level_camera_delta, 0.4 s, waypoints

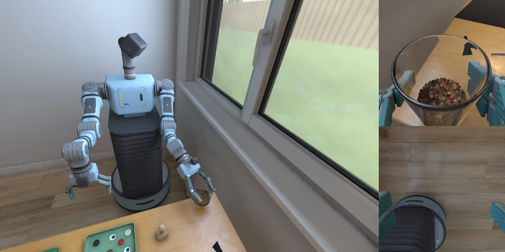R -356 633 433, 0 100 0, -94 0 -33, 120. L 103 591 426, 58 47 -67, -76 0 -65, 75. Camera 1411, 4 54 84, 100 -7 0

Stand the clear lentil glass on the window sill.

R500500500 L530350543499475500492
